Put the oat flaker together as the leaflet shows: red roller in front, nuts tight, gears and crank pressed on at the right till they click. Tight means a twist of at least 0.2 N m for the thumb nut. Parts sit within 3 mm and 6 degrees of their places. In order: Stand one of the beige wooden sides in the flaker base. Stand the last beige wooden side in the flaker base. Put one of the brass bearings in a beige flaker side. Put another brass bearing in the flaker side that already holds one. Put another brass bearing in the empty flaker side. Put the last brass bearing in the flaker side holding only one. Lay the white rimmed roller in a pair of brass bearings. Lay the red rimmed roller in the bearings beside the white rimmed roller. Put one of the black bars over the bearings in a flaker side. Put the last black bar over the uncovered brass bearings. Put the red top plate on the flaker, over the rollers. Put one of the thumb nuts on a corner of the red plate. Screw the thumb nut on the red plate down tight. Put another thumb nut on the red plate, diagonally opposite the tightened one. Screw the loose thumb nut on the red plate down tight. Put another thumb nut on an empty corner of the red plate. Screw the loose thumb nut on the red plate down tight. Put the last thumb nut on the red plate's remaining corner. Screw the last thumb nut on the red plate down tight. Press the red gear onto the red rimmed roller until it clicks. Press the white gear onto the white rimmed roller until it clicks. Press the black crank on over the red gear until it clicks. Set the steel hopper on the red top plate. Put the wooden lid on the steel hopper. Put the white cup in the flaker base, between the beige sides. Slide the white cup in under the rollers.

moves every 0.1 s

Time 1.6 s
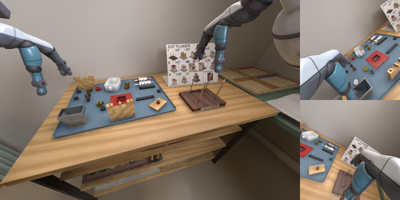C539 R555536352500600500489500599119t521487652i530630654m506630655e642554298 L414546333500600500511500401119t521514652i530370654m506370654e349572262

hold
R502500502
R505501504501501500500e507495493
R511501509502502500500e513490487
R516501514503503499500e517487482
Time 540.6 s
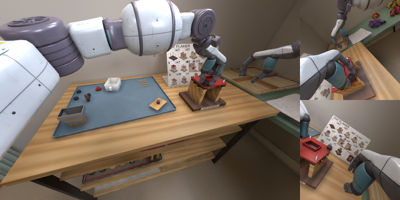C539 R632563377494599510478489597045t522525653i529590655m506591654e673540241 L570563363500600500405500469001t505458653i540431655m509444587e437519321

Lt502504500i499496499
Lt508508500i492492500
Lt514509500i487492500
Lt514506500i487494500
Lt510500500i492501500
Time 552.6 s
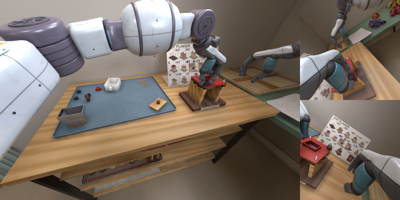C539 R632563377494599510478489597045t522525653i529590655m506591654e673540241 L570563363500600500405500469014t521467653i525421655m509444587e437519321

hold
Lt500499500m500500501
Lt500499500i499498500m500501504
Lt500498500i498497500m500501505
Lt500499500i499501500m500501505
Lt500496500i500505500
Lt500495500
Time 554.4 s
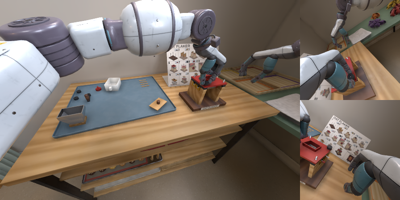C539 R632563377494599510478489597045t522525653i529590655m506591654e673540241 L570563363500600500405500469010t521464653i524423655m509446584e437519321

hold
Lm500500496
hold
Lm500499498
hold
hold
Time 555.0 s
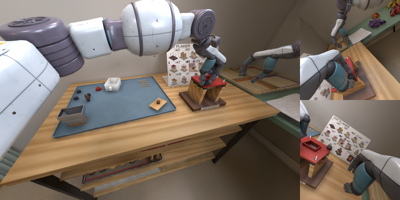C539 R632563377494599510478489597045t522525653i529590655m506591654e673540241 L570563363500600500405500469010t521464653i524423655m509445579e437519321

Lt501495499i501504499m500500501
Lt500503500i500497500m500501503
Lt500505500i500495500m500501504
Lm500500504
Lm500500503
Lm500500502
Lt500499500i500501500m500500502
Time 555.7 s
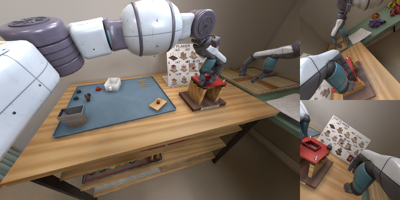C539 R632563377494599510478489597045t522525653i529590655m506591654e673540241 L570563363500600500405500469017t521469653i524418655m509446584e437519321

Lt500496500i500504500
Lt501492499i501508499m500500502
Lt501489498i501511498
Lt499490498i501510498
Lt498491498i502509498
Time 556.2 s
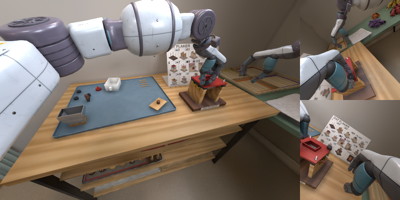C539 R632563377494599510478489597045t522525653i529590655m506591654e673540241 L570563363500600500405500469009t521464653i524424654m509446586e437519321

Lt497490499i503509498m500500501
Lt496490499i505509498
Lt495488498i506510497
Lt495487498i506511497
Lt495487498i504512497
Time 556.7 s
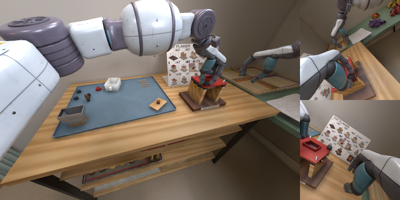C539 R632563377494599510478489597045t522525653i529590655m506591654e673540241 L570563363500600500405500469005t512462653i533426655m509446587e437519321

Lt497486499i502512498
Lt499487499i501512498
Lt496496500i503503500
Lt495499499i504500499
Lt496501499i504498499
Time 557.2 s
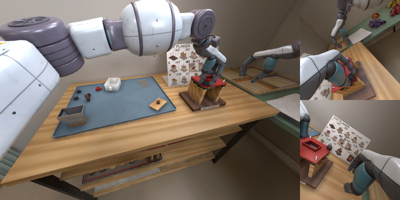C539 R632563377494599510478489597045t522525653i529590655m506591654e673540241 L570563363500600500405500469000t504457653i540430655m509446587e437519321

Lt500505500i501496500
Lt507509500i494492500
Lt514510500i487491500
Lt516508500i485493500
Lt511503500i489498500
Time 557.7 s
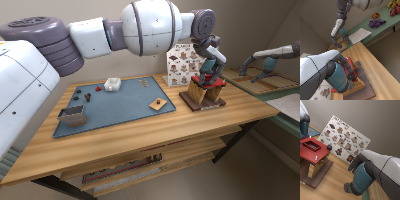C539 R632563377494599510478489597045t522525653i529590655m506591654e673540241 L570563363500600500405500469015t518468653i527419655m509446587e437519321

Lt506496499i495505499
Lt502490498i499510498
Lt502489498i501511498
Lt499490498i502509498
Lt498490499i503509498
Lt496490499i504509498
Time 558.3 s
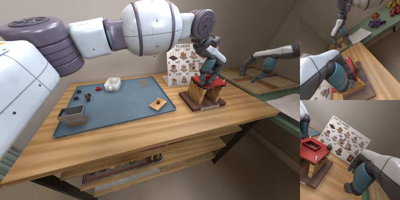C539 R632563377494599510478489597045t522525653i529590655m506591654e673540241 L570563363500600500405500469009t520464653i525423654m509446587e437519321

Lt495489499i505510498
Lt495488498i506511497
Lt495487498i505512497
Lt497486498i504513497
Lt499486499
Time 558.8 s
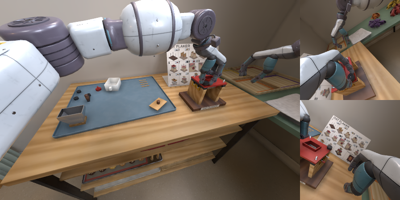C539 R632563377494599510478489597045t522525653i529590655m506591654e673540241 L570563363500600500405500469003t509460653i535427655m509446587e437519321

Lt501487499i500511498
Lt496498500i503501500
Lt495501500i505499500
Lt497503500i503497500
Lt503507500i497493500
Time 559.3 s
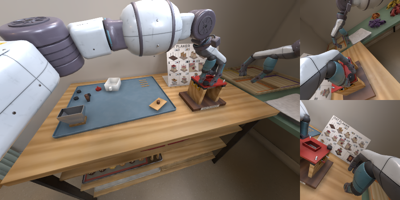C539 R632563377494599510478489597045t522525653i529590655m506591654e673540241 L570563363500600500405500469001t503458654i541429655m509446587e437519321

Lt511509500i489491500
Lt516509500i485492500
Lt514505499i488496499
Lt508499499i493502499
Lt504492498i498508498
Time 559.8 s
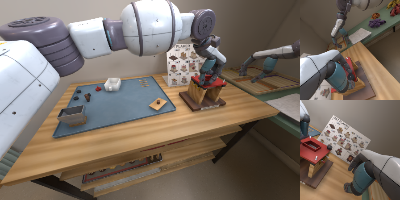C539 R632563377494599510478489597045t522525653i529590655m506591654e673540241 L570563363500600500405500469014t520467653i525420654m509446587e437519321

Lt502489498i500511498
Lt499490498
Li502509498
Lt497490498i503509498
Lt496489498i505510498
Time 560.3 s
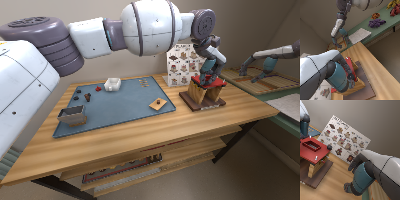C539 R632563377494599510478489597045t522525653i529590655m506591654e673540241 L570563363500600500405500469009t519464653i525424654m509446587e437519321

Lt495488499i506510498
Lt495487499i506511498
Lt496486499i505512498
Lt498486498i503512497
Lt500487498i501512497
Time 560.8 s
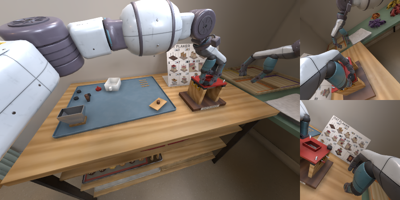C539 R632563377494599510478489597045t522525653i529590655m506591654e673540241 L570563363500600500405500469001t509459654i537429655m509446587e437519321

Lt496497500i502502500
Lt495500500i504499500
Lt496502500i504498500
Lt501505500i500495500
Lt508509500i492491500
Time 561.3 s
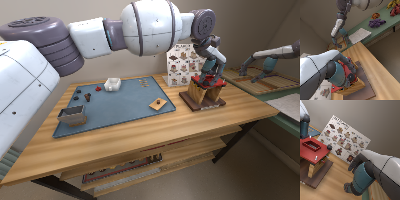C539 R632563377494599510478489597045t522525653i529590655m506591654e673540241 L570563363500600500405500469002t503459653i542428655m509446587e437519321

L500500500t515510500i486491500
Lt515507500i485493500
Lt510501499i490500499
Lt505494499i496506499
Lt503489498i500511498
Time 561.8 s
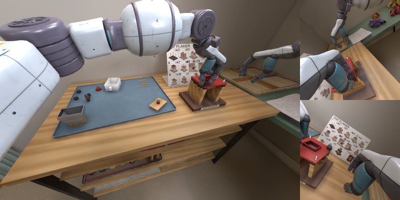C539 R632563377494599510478489597045t522525653i529590655m506591654e673540241 L570563363500600500405500469012t521466653i524421654m509446587e437519321

Lt500490498i501510498
Lt499490498i502509498
Lt498490498i503509498
Lt496490499i504509498
Lt495489498i505510497
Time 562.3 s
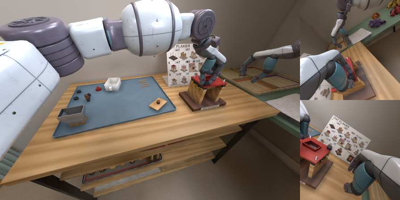C539 R632563377494599510478489597045t522525653i529590655m506591654e673540241 L570563363500600500405500469009t517464654i527424655m509446587e437519321

Lt495487498i506511497
Lt496486498i505512497
Lt497486499i503512498
Lt499487499i501512498
Lt496496500i503504500
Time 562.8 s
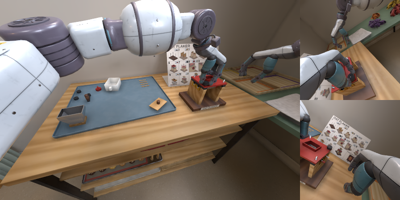C539 R632563377494599510478489597045t522525653i529590655m506591654e673540241 L570563363500600500405500469000t507458654i537429655m509446587e437519321

Lt495499500i504501500
Lt495501499i505499499
Lt499503500i502496500
Lt505507500i495492500
Lt513510500i488491500
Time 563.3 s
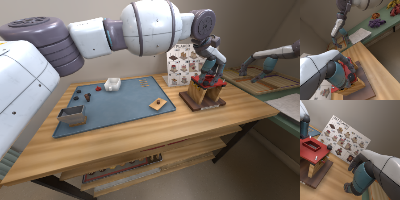C539 R632563377494599510478489597045t522525653i529590655m506591654e673540241 L570563363500600500405500469006t506462654i538424655m509446587e437519321

Lt516509500i485492500
Lt513504499i489497499
Lt507497499i494504499
Lt503491499i498509499
Lt502489499i500511499
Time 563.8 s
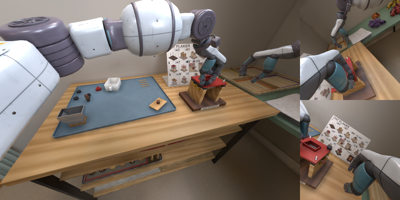C539 R632563377494599510478489597045t522525653i529590655m506591654e673540241 L570563363500600500405500469010t521465653i524423654m509446587e437519321

Lt499490498i501509498
Lt498491498i502509498
Lt497490498i504509497
Lt496489498i506510497
Lt495488498i506510497
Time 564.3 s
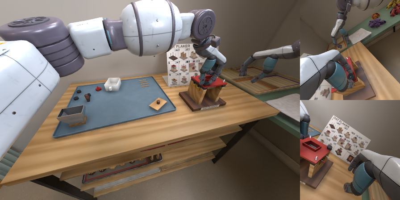C539 R632563377494599510478489597045t522525653i529590655m506591654e673540241 L570563363500600500405500469008t516464653i529424655m509446587e437519321

Lt495487499i505511498
Lt496486499i504512498
Lt498486499i503512498
Li501512497
Lt496498499i503502499
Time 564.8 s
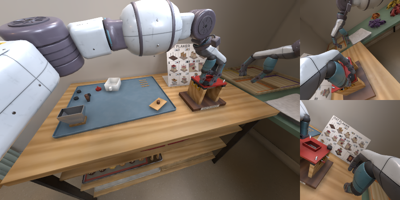C539 R632563377494599510478489597045t522525653i529590655m506591654e673540241 L570563363500600500405500469000t507457654i539431655m509446587e437519321

Lt495501500i504499500
Lt496502500i503497500
Lt502506500i498494500
Lt510508500i491491500
L500500500t515510500i485491500
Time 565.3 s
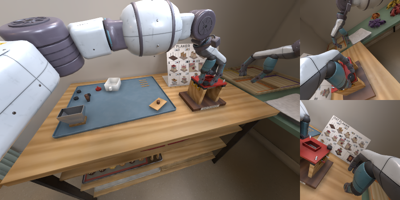C539 R632563377494599510478489597045t522525653i529590655m506591654e673540241 L570563363500600500405500469009t509464654i535423655m509446587e437519321

Lt514506500i486495500
Lt509500499i491501499
Lt505493499i497507499
Lt502489498i500511498
Lt500490498i502510498
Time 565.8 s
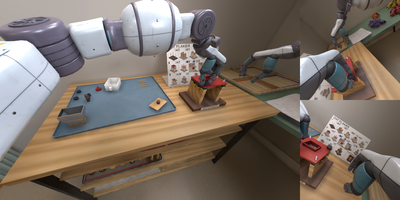C539 R632563377494599510478489597045t522525653i529590655m506591654e673540241 L570563363500600500405500469010t520465653i524423654m509446587e437519321

Lt499490498
Lt498490498i504509498
Lt496489498i504510498
Lt495488498i505510497
Lt495487498i505511497
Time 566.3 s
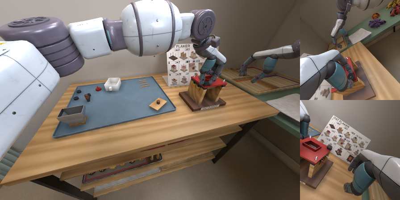C539 R632563377494599510478489597045t522525653i529590655m506591654e673540241 L570563363500600500405500469008t515463653i530424655m509446587e437519321

Lt496486498i505512497
Lt498486499i504513498
Lt499487499
Lt496496500i503503500
Lt495499499i504500499
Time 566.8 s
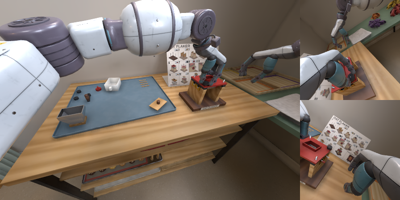C539 R632563377494599510478489597045t522525653i529590655m506591654e673540241 L570563363500600500405500469000t505457654i539430655m509446587e437519321

Lt495501499i504498499
Lt500504500i501496500
Lt507509500i494492500
Lt514510500i487491500
Lt516508500i485493500
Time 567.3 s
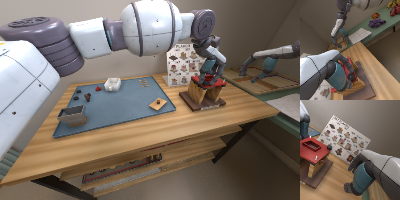C539 R632563377494599510478489597045t522525653i529590655m506591654e673540241 L570563363500600500405500469012t513466653i532421654m509446587e437519321

Lt511503500i489498500
Lt506496499i495505499
Lt503490499i499510499
Lt502489498i501511498
Lt499490498
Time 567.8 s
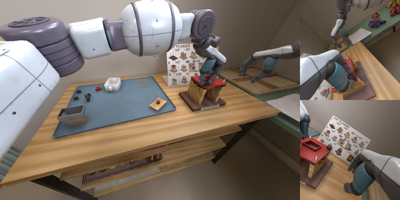C539 R632563377494599510478489597045t522525653i529590655m506591654e673540241 L570563363500600500405500469010t521465653i524423655m509446587e437519321

Lt498490498i503509497
Lt496490498i504509497
Lt495489499i505510498
Lt495488499i506511498
Lt495487499i505512498
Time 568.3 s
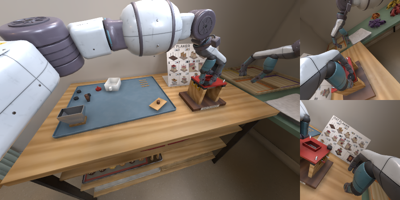C539 R632563377494599510478489597045t522525653i529590655m506591654e673540241 L570563363500600500405500469007t513463654i532425655m509446587e437519321

Lt497486498i504512497
Lt499486498i502512497
Lt501487498i500511497
Lt496498500i504501500
Lt495501500i505499500
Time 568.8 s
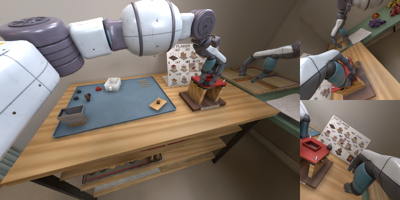C539 R632563377494599510478489597045t522525653i529590655m506591654e673540241 L570563363500600500405500469000t505457653i539430655m509446587e437519321

Lt497503500i503497500
Lt503507500i496493500
Lt511509500i489491500
Lt516509500i485491500
Lt514505500i488496500
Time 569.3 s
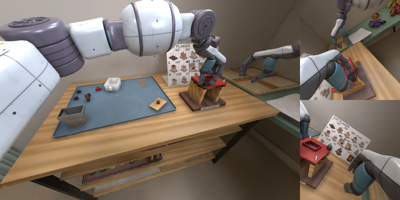C539 R632563377494599510478489597045t522525653i529590655m506591654e673540241 L570563363500600500405500469014t516467654i529419655m509446587e437519321

Lt508499499i493502499
Lt504492499i498509499
Lt502489498i500511498
Lt499490498i501510498
Lt498490498i502509498
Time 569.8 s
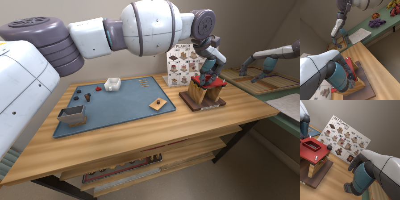C539 R632563377494599510478489597045t522525653i529590655m506591654e673540241 L570563363500600500405500469010t520465653i524424655m509446587e437519321

Lt497490498i503509497
Lt496489498i505509497
Lt495488498i506510497
Lt495487499i506511498
Lt496486499i504512498
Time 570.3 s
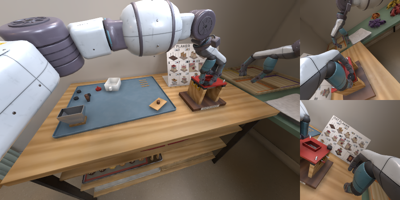C539 R632563377494599510478489597045t522525653i529590655m506591654e673540241 L570563363500600500405500469005t512462654i534426655m509446587e437519321

Lt498486499i503512498
Lt500487498i501512497
Lt496497499i503503499
Lt495500500i504499500
Lt496502500i504497500
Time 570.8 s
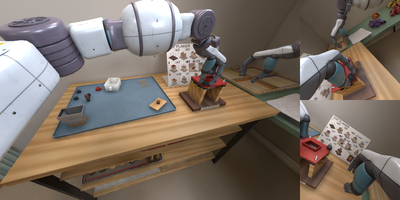C539 R632563377494599510478489597045t522525653i529590655m506591654e673540241 L570563363500600500405500469000t503458654i541430655m509446587e437519321

Lt501505500i499495500
Lt508508500i492492500
Lt515510500i486491500
Lt515508500i485493500
Lt510501499i490499499
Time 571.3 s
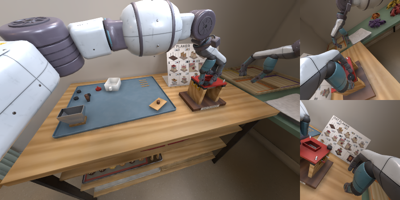C539 R632563377494599510478489597045t522525653i529590655m506591654e673540241 L570563363500600500405500469015t518468654i526419655m509446587e437519321

Lt505494499i496506499
Lt503489498i500511498
Lt500489498i501511498
Lt499491498i502509498
Lt498490498i503509498
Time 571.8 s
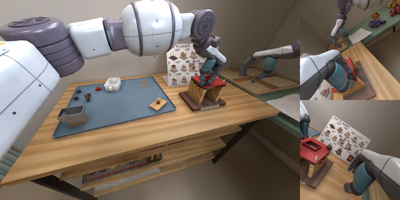C539 R632563377494599510478489597045t522525653i529590655m506591654e673540241 L570563363500600500405500469010t520465653i524423654m509446587e437519321

Lt497490498i504509498
Lt496489499i505510498
Lt495488499i505511498
Lt496487498i505512497
Lt497486498i504512497
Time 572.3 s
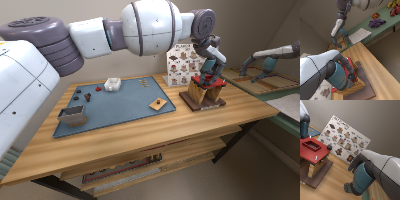C539 R632563377494599510478489597045t522525653i529590655m506591654e673540241 L570563363500600500405500469005t511462654i534426655m509446587e437519321

Lt499487498i502512497
Lt496496500i503503500
Lt496500500i503500500
Lt496501500i504498500
L500501500t499503500i501496500
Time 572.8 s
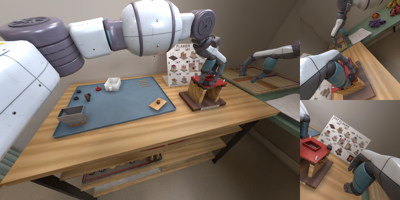C539 R632563377494599510478489597045t522525653i529590655m506591654e673540241 L570563363500600500405500469002t504459653i540428655m509446587e437519321

Lt505506500i496493500
Lt512508500i489492500
Lt515508500i486493500
Lt511503499i489498499
Lt506497499i494504499
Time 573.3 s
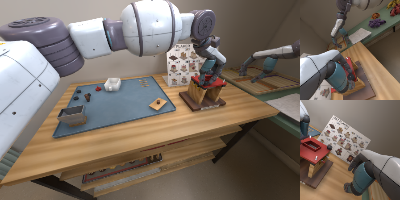C539 R632563377494599510478489597045t522525653i529590655m506591654e673540241 L570563363500600500405500469014t520467653i525420654m509446587e437519321

Lt503491499i499509499
Lt502489499i501511499
Lt499490498i501509498
Lt499491498
Lt499491498i502509497
Lt499491498
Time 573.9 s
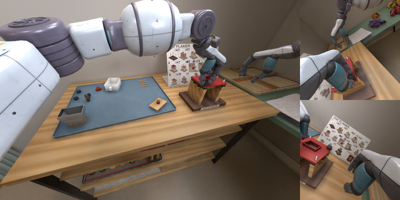C539 R632563377494599510478489597045t522525653i529590655m506591654e673540241 L570563363500600500405500469009t520464653i524424654m509446587e437519321

Lt498491498i503509498
hold
Lt498490498i503509498
hold
Lt499490498
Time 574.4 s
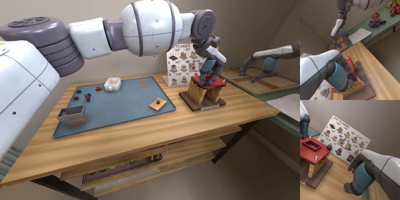C539 R632563377494599510478489597045t522525653i529590655m506591654e673540241 L570563363500600500405500469008t517464653i528424655m509446587e437519321

Lt499501500i501498500
Lt498504500i501496500
Li501495500
Lt500503500i499497500
Lt504502500i497498500
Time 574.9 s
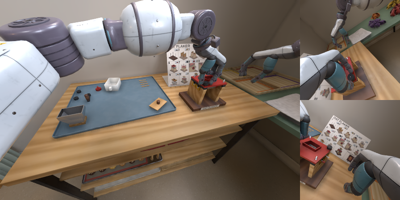C539 R632563377494599510478489597045t522525653i529590655m506591654e673540241 L570563363500600500405500469014t515467653i529420655m509446587e437519321

Lt505502500i495498500
Lt505500500i496500500
Lt503497499i497503499
Lt502492499i499508499
Lt502489499i501511498
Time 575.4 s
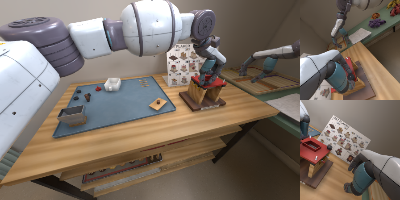C539 R632563377494599510478489597045t522525653i529590655m506591654e673540241 L570564363500600500405500469012t521466653i524422654m509446587e437519321

Lt499489499i501510498
hold
Li501508498
Li502508498
hold
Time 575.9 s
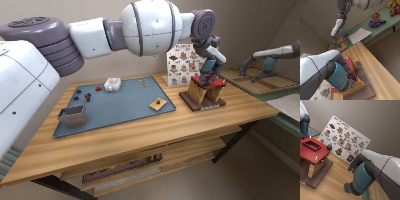C539 R632563377494599510478489597045t522525653i529590655m506591654e673540241 L570563363500600500405500469009t520464653i524424655m509446587e437519321

hold
hold
Li502508498
Lt500492498
Lt501492498i501507498
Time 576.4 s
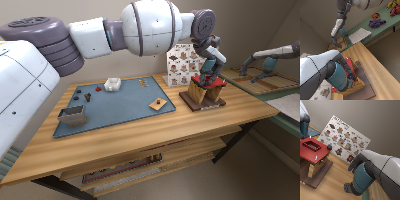C539 R632563377494599510478489597045t522525653i529590655m506591654e673540241 L570563363500600500405500469008t519463653i526424655m509446587e437519321

Lt501498499i500502499
Lt500504500i500496500
Lt500505500i501495500
Li500496500
Lt501502500
